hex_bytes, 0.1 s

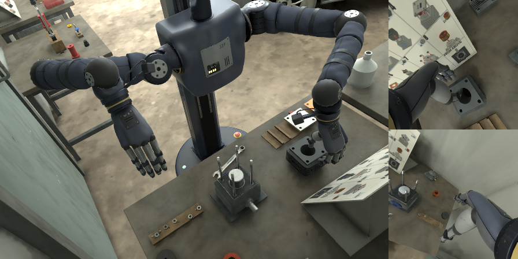R -200 560 444, 0 100 0, 52 0 -85, 96, tips 15 -12 123, 21 106 124, 4 106 125, -13 107 122, -28 104 102. L 266 785 557, -17 94 31, -44 -35 83, 39, tips 16 -21 124, 21 -74 125, 4 -75 125, -13 -77 122, -27 -79 109. Base. Camera 894, -12 74 66, 99 16 0

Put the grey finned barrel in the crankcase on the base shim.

8008008008008008000008008008008008008008008008008008008008008008008008008008008008008AD800800800800800800800800800800800800800800800800800800
